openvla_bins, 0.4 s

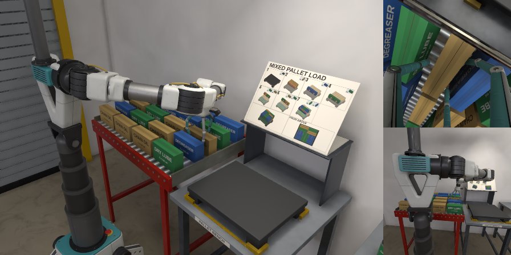R 44 43 1589, -4 79 61, -77 37 -52, 104, tips 0 -58 200, 51 29 200, -51 29 200. Base. Camera 1674, 0 -89 -46

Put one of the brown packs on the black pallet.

128 132 130 128 128 128 151 128 128 128 128 128 128 128 128 128 128 128 128
